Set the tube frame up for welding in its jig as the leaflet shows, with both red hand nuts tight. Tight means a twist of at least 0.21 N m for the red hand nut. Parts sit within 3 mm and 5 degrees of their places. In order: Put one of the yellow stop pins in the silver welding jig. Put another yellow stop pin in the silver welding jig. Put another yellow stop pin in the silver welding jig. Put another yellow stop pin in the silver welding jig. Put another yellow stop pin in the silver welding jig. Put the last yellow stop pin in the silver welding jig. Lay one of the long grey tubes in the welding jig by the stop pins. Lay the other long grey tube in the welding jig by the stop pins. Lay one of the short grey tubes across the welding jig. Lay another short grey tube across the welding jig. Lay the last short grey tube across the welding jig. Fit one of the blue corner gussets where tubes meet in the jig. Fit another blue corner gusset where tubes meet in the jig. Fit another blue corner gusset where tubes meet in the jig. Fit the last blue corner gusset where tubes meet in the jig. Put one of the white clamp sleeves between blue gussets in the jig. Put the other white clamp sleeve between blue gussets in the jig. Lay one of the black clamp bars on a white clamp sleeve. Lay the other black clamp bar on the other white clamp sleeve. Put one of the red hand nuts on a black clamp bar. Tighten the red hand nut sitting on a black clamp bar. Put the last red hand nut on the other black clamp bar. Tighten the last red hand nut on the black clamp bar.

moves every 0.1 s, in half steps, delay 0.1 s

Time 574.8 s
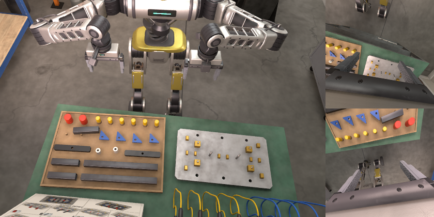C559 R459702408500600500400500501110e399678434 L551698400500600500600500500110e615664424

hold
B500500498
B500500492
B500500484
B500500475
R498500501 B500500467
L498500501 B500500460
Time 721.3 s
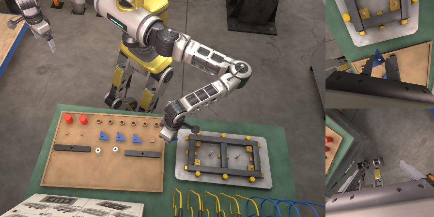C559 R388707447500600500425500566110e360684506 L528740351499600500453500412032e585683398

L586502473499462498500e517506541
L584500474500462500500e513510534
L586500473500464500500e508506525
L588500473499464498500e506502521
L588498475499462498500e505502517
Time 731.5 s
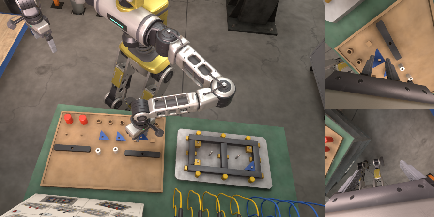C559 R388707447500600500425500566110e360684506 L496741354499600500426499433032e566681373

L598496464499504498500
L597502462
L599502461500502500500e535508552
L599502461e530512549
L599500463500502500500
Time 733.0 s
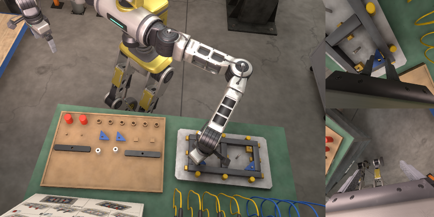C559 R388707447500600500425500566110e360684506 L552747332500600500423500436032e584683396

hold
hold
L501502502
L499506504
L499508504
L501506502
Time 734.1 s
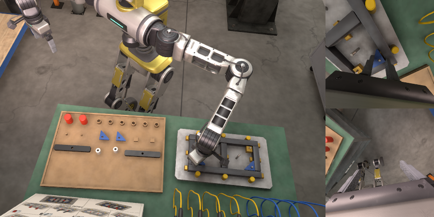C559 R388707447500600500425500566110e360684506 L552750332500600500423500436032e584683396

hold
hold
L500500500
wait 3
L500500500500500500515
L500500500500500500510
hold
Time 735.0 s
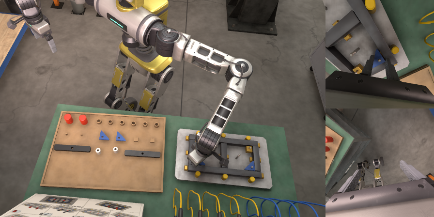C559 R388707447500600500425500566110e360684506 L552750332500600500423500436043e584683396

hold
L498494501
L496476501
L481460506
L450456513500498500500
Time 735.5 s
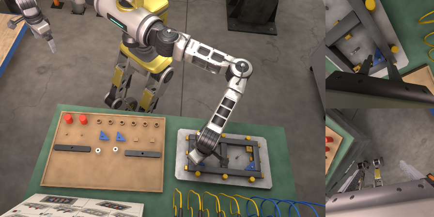C559 R388707447500600500425500566110e360684506 L552748332500600500423500436042e584683396

L423466522500498500505
L408482528
L404494530500498500500
L403498532
L401500533501498502500
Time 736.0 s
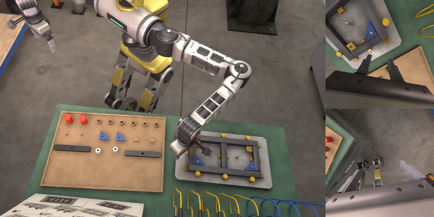C559 R388707447500600500425500566110e360684506 L532741338500600500424500435047e582682391

L401500531
L403500530
L401498533500498500500
L401496533
L401498531
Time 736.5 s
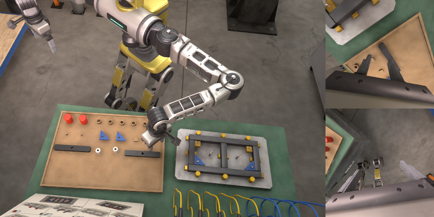C559 R388707447500600500425500566110e360684506 L503741348500600499425500434047e568681374

Re498500501 L403502530501498502500e430492442
L404502530
L406506527500498500505
L408520526
L423530522501498502497
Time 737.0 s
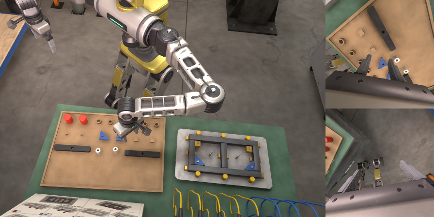C559 R388707447500600500425500566110e360684506 L480741355500600500426500433052e552680363

L454534514
L480530508
L495516504
hold
hold
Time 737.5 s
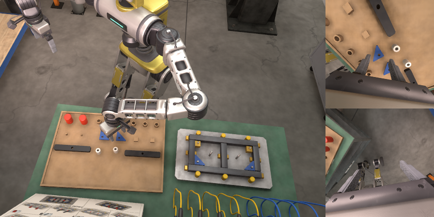C559 R388707447500600500425500566110e360684506 L469748359500600500427500432052e540682358

L500500500
hold
hold
L504516499
L506530498
L504534501
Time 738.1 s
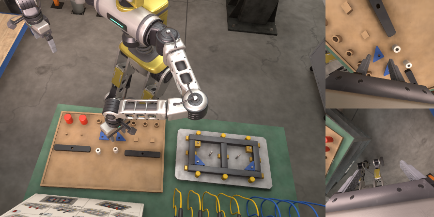C559 R388707447500600500425500566110e360684506 L469750359500600500427500432049e540682358

L502526499
L500518500
L500512500
L500506500
hold
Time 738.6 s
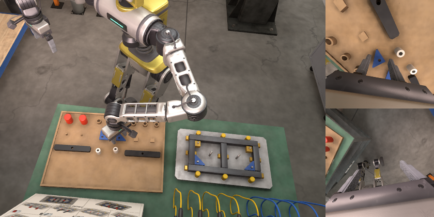C559 R388707447500600500425500566110e360684506 L469756359500600500427500432049e540685358

L500500500500500500460
L500500500500500500460
L500500500500500500468
hold
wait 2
L502476499
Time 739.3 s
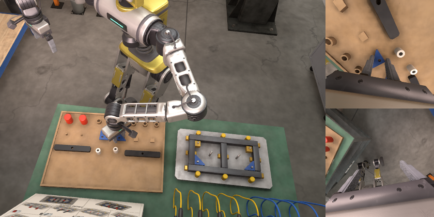C559 R388707447500600500425500566110e360684506 L469756359499600500427499432032e540685358

L506454498500502500500e509476501
L518438499500508500500
L533438498500514500500
L541452498502524499500
L543470497501534497500
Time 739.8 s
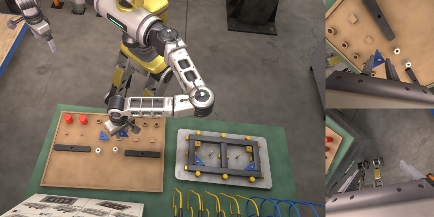C559 R388707447500600500425500566110e360684506 L474743358499600500422499438032e546680360

L546484498499538498500
L552492499500538500500
L557496495500538500500
L561498494500538500500
L561500494500538500500
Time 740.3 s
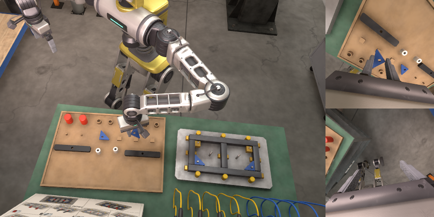C559 R388707447500600500425500566110e360684506 L490740357500600500404500472032e561680369

L561500496500540500500
L561500496499540498500
L561500496499538498500
L560500496500538500500
L558500497500538500500
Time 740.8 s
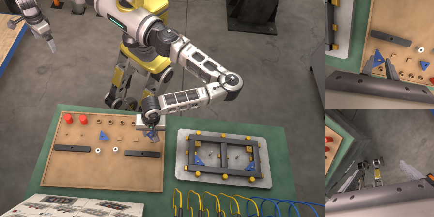C559 R388707447500600500425500566110e360684506 L505740356500600500400500504032e572681378

L557500495500538500500
L557500495500538500500
L558498497499540498500
L558498499499540498500e525506547
L558500497500538500500e526512549
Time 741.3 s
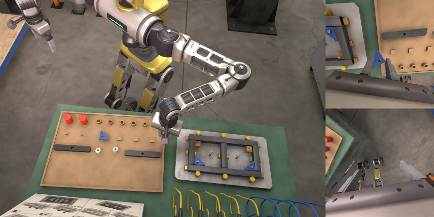C559 R388707447500600500425500566110e360684506 L520740355500600500408500539032e582682391

L559500494500538500500
L559500494500538500500
L559498494499538498500
L560500496499540498500
L560500496500540500500
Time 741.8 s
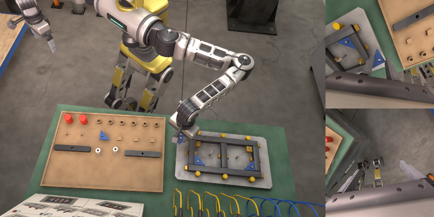C559 R388707447500600500425500566110e360684506 L538739354500600500430500571032e588683405

L560500496500538500500
L560500496500538500500e509504535
L559500494500540500500e508506533
L559500494500540500500e507500529
L558502497499538498500e503500522
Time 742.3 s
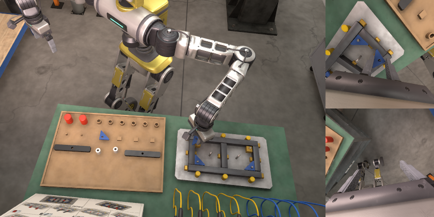C559 R388708447500600500425500566110e360684506 L554740352499600500460500592032e591683414

L558500497499538498500e503504522
L560498496500540500500
L560500498500540500500
L558498497499538498500
L557498495499538498500
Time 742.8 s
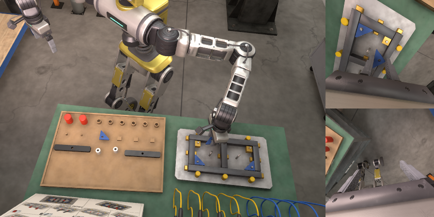C559 R388708447500600500425500566110e360683506 L568740352500600500491500600032e591684419

L559500494500538500500
L561500496500538500500e502504506
L560500496500540500500e501504502
L557500495500540500500e500502500
L557500495499540498500e499498498
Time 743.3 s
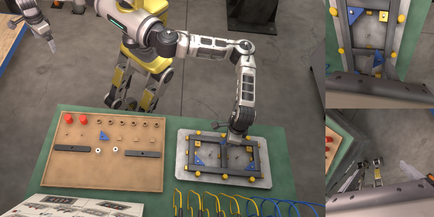C559 R388707446500600500425500566110e360684505 L586739350499600500530500595032e592683422

L560502498499538498500
L564502497500538500500
L570502497500538500500
L565504494499540498500
L560508496499538498500
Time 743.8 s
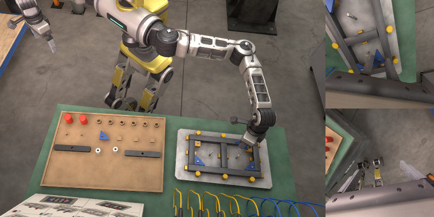C559 R388707447500600500425500566110e360684506 L603740349499600500562501579032e592682420

L545514497499534498500e499508484
L532520496499530498500e498512488
L520522498499518498500
L508520500500506500500
L502518499
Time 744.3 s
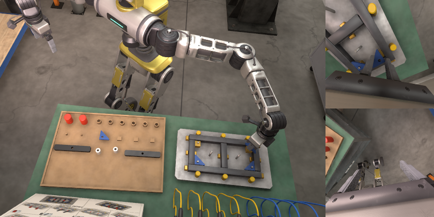C559 R388707447500600500425500566110e360684506 L611745348500600500577500564031e591684418

L500514500
L500508500
hold
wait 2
L498502501
L496506501
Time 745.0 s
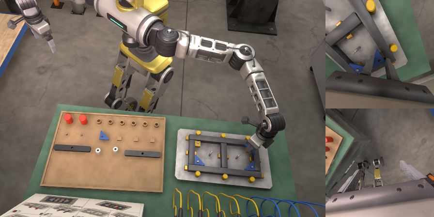C559 R388707447500600500425500566110e360684506 L611747348500600500577500564032e591685417

L496508501
L498506501
L500508500
L500510500
L500510500
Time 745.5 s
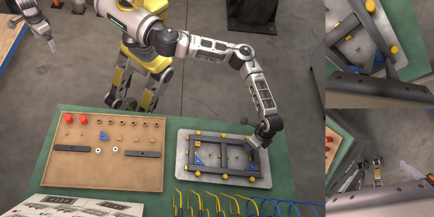C559 R388707447500600500425500566110e360684506 L610750348500600500577500564032e591685417

L498506501
hold
L500502500
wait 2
L500502500501500502514
L500502500501500502510
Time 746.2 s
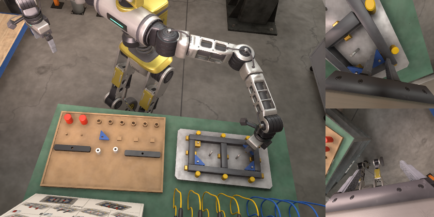C559 R388707447500600500425500566110e360684506 L610750348500600500577500564032e591686417

L500502500500500500500
hold
L496490501
L492468502
L482456501500492500500e502490512
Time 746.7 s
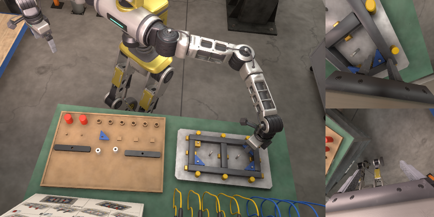C559 R388707447500600500425500566110e360684506 L610750348500600500577500564042e591685417

L469462501500476500500e502494512
L457476503500466500500e502494514
L442484503500462500500e502498512
L432490504500462500500
L428496503501460502500
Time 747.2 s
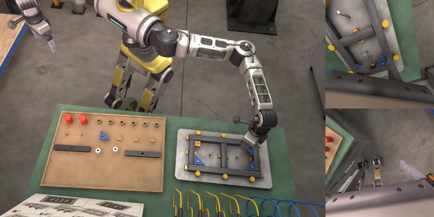C559 R388707447500600500425500566110e360684506 L600741349500600500561500579042e592683421

L428500505501460502500
L430500503500462500500
L432500504500462500505e500504500
L432500504501460502500e499510496
L434500504501460502497
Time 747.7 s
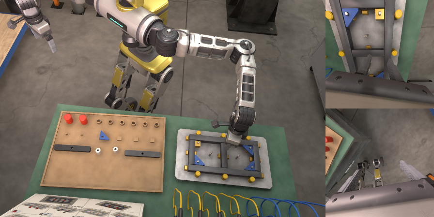C559 R388708447500600500425500566110e360684506 L582741350501600500529500596046e592683422

L434502502500460500500
L432502504500460500500
L432498504501462502500
L432498504501462502500
L434500504500460500500e496506474
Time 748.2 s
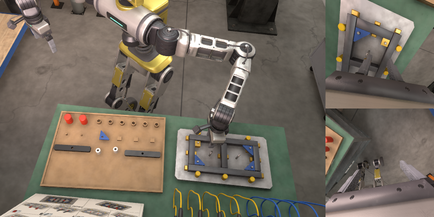C559 R388708447500600500425500566110e360683506 L563741352500600500493500600043e591683418

L432500504500460500500
L432498504501460502500
L432496504501462502500
L433500506500462500500
L433500506500460500504
